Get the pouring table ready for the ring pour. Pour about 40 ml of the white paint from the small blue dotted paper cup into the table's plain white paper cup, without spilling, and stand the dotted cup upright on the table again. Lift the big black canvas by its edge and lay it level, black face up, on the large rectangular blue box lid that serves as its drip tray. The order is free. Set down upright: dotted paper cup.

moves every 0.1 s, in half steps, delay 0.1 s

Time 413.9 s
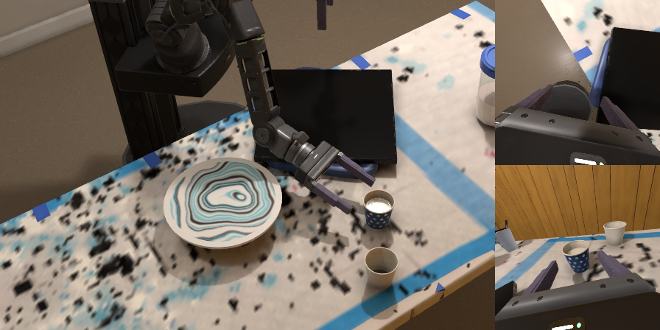C545 R542806523576529442439500421092e471719612 L533781672500600500476500403110e477694733

Le500518500
hold
hold
hold
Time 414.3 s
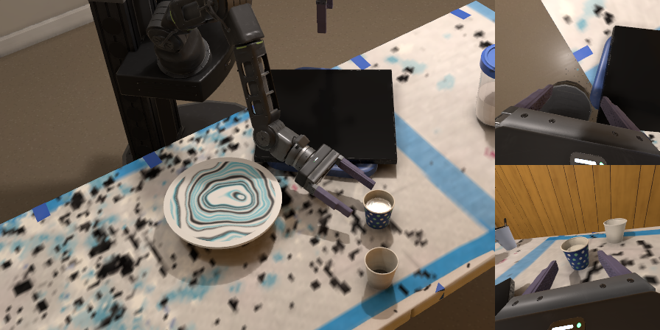C545 R542807523576529442439500421092e471721612 L533782672500600500476500403110e477696733

hold
R513502494500500500503
R527508485500500500497
R539514475
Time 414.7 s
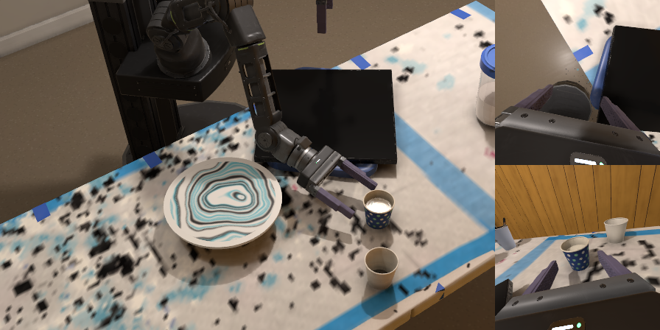C545 R545808521576529442439500421092e472723611 L533782672500600500476500403110e477697733

R546516472
R539514475500500500508
R528510483
R514504492498500500497
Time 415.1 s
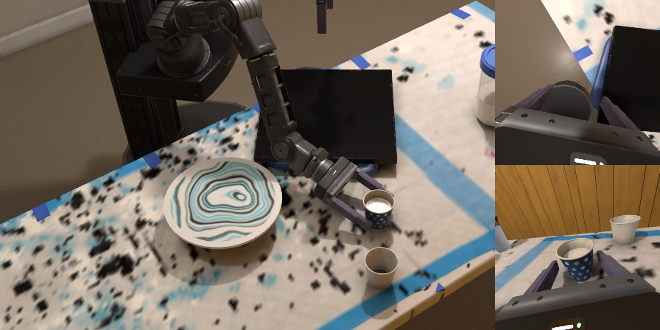C545 R554812515576529442439501421089e476731608 L533782672500600500476500403110e477696733

hold
hold
hold
R500496502500500500497
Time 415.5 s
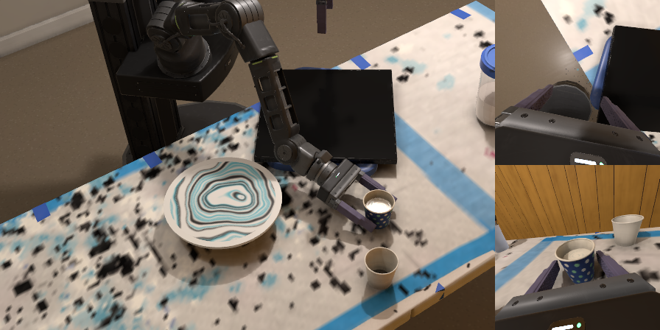C545 R554812515576529442439500421086e477732608 L533782672500600500476500403110e477696733

hold
R500496502500500500497
hold
R498498502500500500497
